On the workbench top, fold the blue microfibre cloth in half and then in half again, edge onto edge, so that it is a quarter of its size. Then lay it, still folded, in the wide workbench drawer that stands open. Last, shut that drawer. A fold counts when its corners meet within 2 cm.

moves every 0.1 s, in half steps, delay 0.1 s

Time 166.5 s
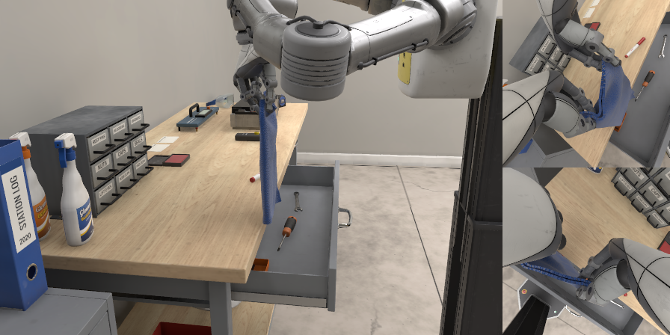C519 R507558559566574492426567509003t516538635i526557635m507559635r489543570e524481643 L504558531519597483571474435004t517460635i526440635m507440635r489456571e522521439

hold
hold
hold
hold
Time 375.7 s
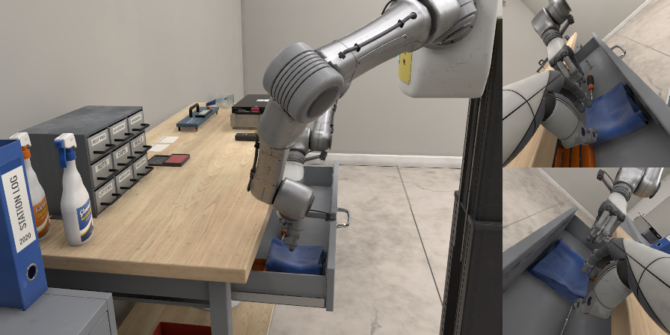C519 R525640578491599489480488403057t513515634i525588635m507588635r489543572e570564680 L521638530492597525494525403048t513481634i525417635m507417635r489456571e519528444

R509434546506500493500t498489500i500511500m500511500 L518418457505486496500t498511500i500489500m500489500
R511446558510498492500t498489500i500511500m500511500 L524434438507480495500t498512500i500489500m500489500
R511452564512498491500t498489500i500511500m500511500 L529448423509476495500t498511500i500489500m500489500
R511456569512500491500t498489500i500510500m500511500 L531458416509474495500t498511500i500489500m500489500
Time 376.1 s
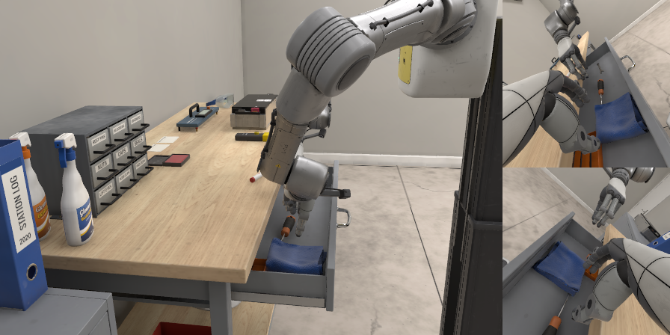C519 R527629591496600496480495402084t510501634i525602635m507602635r489543572e568549690 L526624517492596528509529405076t511495634i525403635m507403635r489456571e532516428

R511460569512500491500t498489500i500511500m500511500 L532464413509474495500t498511500i500489500m500489500
R510466560510500492500t499491499i500505501m500509500 L533472411507474495500t498511500i500492501m500489500
R507474548508500493500i500504500m500506500e490438519 L532478409505474496500t499510499i500494500m500490500
R504484528505500496500i500502500e488458509 L534484408503478497500i500496500
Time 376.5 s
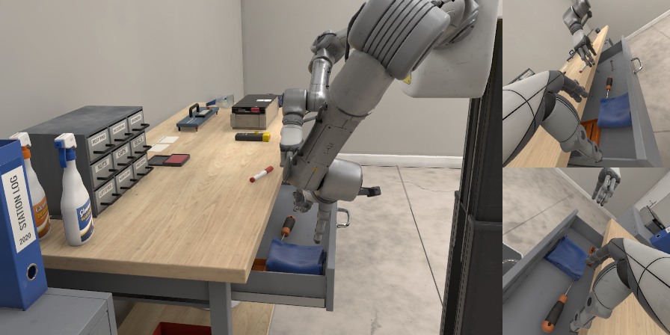C519 R528622602500600502480502402104t509491633i525610636m507612635r489543572e568535697 L532618498489595530528532409102t509509633i526392636m507389635r489456571e551508415

Re490480502 L534490408500480496500i500495499
L532500409499480496500
L534506408495482498500
L534506408495484498500
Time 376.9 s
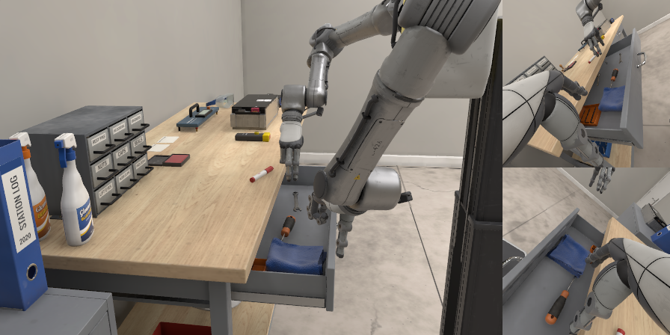C519 R528622603500600503480503402104t509490633i526612635m507613635r489543572e567533697 L538618481488595528539530413104t509510633i526388635m507388635r489456571e564501411

L534506413495484498500
L528506426495486498500
L521504443495490498500
L512502470
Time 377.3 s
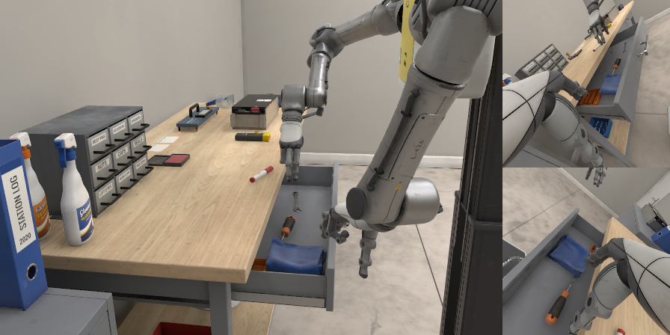C519 R528622603500600503480503402104t509490633i526612635m507613635r489543572e567533697 L544620463487596523549526417104t509510633i526388635m507388635r489456571e569497409

L505500492
hold
hold
hold
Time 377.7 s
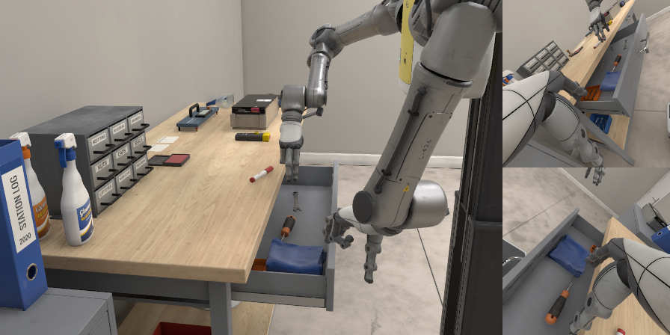C519 R528622603501600503480503402104t509490633i526612635m507613635r489543572e567533697 L544620463487596523549526417104t509510633i526388635m507388635r489456571e570496409

hold
R507508489498492501500 L503498501
R510520475496484500500
R514532456493476498500
R518540444493468498500
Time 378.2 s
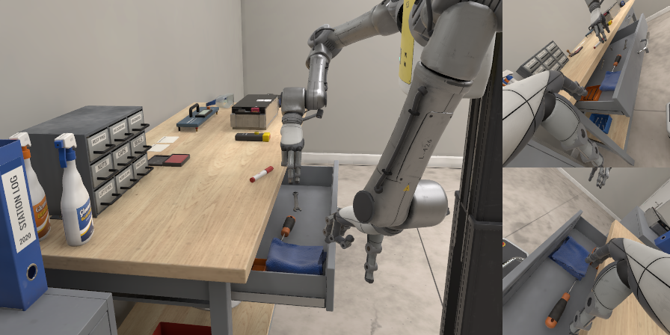C519 R529625599501600501487501401104t509490633i526612635m507613635r489543572e561534693 L544620463487597523549526417104t509510633i526388635m507388635r489456571e570496409

R518544440491466499500
R517546442491468499500
R517554449493472498500
R516562456494476500500
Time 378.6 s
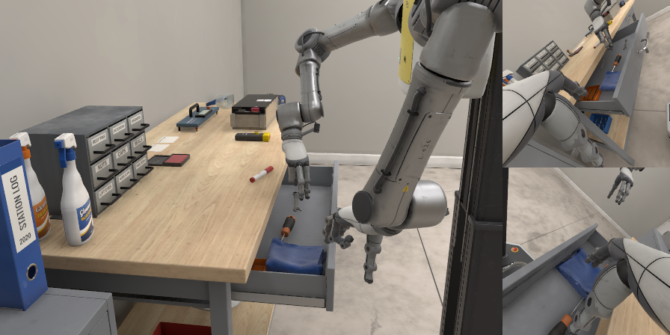C519 R533637585503600495513495401104t509490633i526612635m507613635r489543572e548537680 L544620463487597523549526417104t509510633i526388635m507388635r489456571e570496409

R513568465496482500500
R508570476498486501500
R506574483500490500500
R508574486500494500500
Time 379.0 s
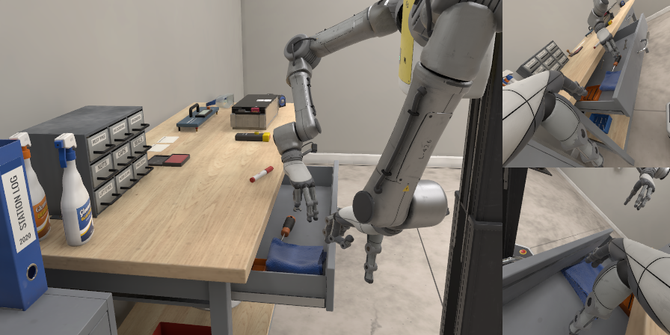C519 R535650579503600493524493403104t509490633i526612635m507613635r489543572e540542666 L544620463487597523549526417104t509510633i526388635m507388635r489456571e570496409

R507564491500496500500
R505550496
R504538499
R503528501
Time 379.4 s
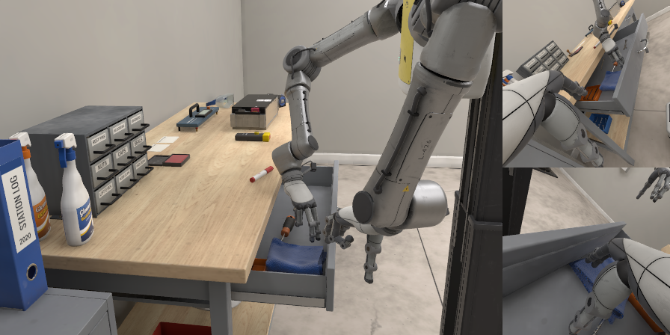C519 R536664577504600493526492404104t509490633i526612635m507613635r489543572e542551661 L544620463487597523549526417104t509510633i526388635m507388635r489456571e570496409

R501520502501500502500
R503514501
hold
R506500500
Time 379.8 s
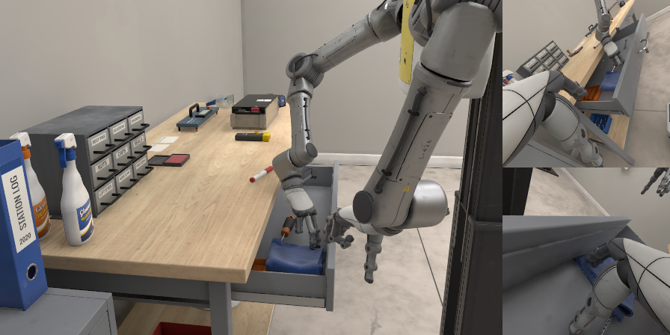C519 R536667577504600493526493404104t509490633i526612635m507613635r489543572e543554660 L544620463487597523549526417104t509510633i526388635m507388635r489456571e570496409

R508498499
R510498498
R511498500
R511498500
